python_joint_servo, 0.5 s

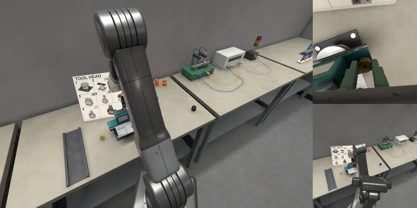R joints -37 40 93 0 47 -165, 471 231 124, 0 0 -100, 38 -92 0, 24. Torso joints 539. Base. Camera -86 13 736, 72 10 -68, 14 -99 0
arm.servo_j([-0.652, 0.696, 1.630, -0.003, 0.814, -2.880])
arm.gripper.move(0.024)
torso.move(0.539)
base.move(0.000, 0.000, 0.000)

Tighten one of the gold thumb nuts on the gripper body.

arm.servo_j([-0.653, 0.700, 1.626, -0.002, 0.818, -1.877])
arm.gripper.move(0.000)
